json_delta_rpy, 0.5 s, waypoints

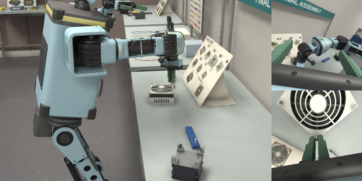R 510 45 93, 0 0 -100, -60 80 0, 8. L 386 216 460, 49 -87 -7, -86 -49 14, 110. Base. Camera -220 -1513 756, 29 87 -39, 94 -33 -2

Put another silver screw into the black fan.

{"right": {"position": {"x": 0.3, "y": 0.2, "z": -15.1}, "rotation": {"roll": 0.0, "pitch": 0.0, "yaw": 2.0}, "grip": 0.00}, "left": {"position": {"x": -0.1, "y": 0.0, "z": 0.1}}, "base": {"forward": 0.0, "left": -0.1, "turn_left": 0.0}}
